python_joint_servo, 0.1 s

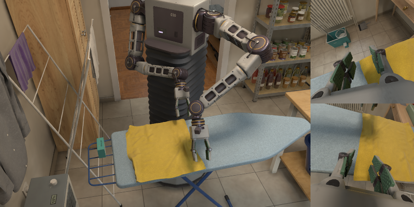R joints 23 -1 -79 99 -8 -71 -134, 368 281 948, 54 46 -71, 64 -77 -1, 51. L joints 90 69 -124 101 -149 57 106, 599 522 947, 50 45 -74, 67 -74 0, 50. Torso joints 493. Camera 1423 896 1917, -64 -49 -59, -59 81 -3
right.servo_j([0.407, -0.017, -1.378, 1.730, -0.136, -1.231, -2.341])
right.gripper.move(0.051)
left.servo_j([1.566, 1.203, -2.173, 1.761, -2.594, 0.993, 1.854])
left.gripper.move(0.050)
torso.move(0.493)

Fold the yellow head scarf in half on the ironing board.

right.servo_j([0.408, 0.003, -1.383, 1.724, -0.125, -1.199, -2.348])
right.gripper.move(0.026)
left.servo_j([1.540, 1.181, -2.170, 1.742, -2.602, 0.997, 1.889])
left.gripper.move(0.026)
